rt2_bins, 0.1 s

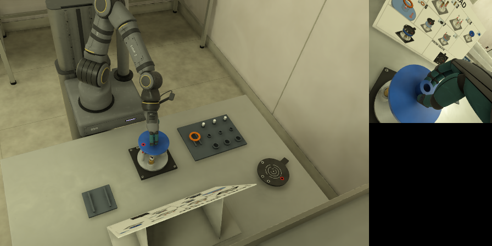R 389 129 129, 2 2 -100, 93 -36 1, 23, tips 13 21 104, 20 58 105, 6 56 105. Base. Camera 1074 -185 1085, -56 36 -75, 42 90 12

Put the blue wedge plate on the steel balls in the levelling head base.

0 128 128 127 128 128 128 229 128 128 128 128 128 128 128 128 128 128 128 128
